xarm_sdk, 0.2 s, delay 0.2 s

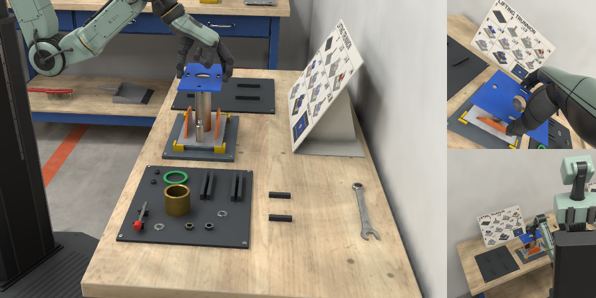R 531 214 1042, 0 0 -100, 90 44 0, 102, tips 19 -3 149, 30 118 150, 8 118 150, -14 52 67. Base. Camera 1238 -873 1512, -45 76 -47, 86 51 1
arm.set_servo_cartesian([530.8, 214.2, 1041.8, -179.9, 0.0, 116.1])
arm.set_gripper_position(755)
arm.move_thumb(18.8, -3.3, 149.0)
arm.move_index(30.4, 118.1, 150.2)
arm.move_middle(8.3, 118.2, 149.9)
arm.move_ring(-13.6, 52.2, 66.9)
base.move(0.0, 0.0, 0.0)

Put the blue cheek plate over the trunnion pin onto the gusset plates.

arm.set_servo_cartesian([531.6, 212.9, 1037.7, -180.1, 0.4, 116.0])
arm.set_gripper_position(646)
arm.move_thumb(19.4, 20.4, 150.2)
arm.move_index(29.8, 106.8, 152.0)
arm.move_middle(8.2, 105.7, 149.9)
arm.move_ring(-13.6, 52.3, 66.8)
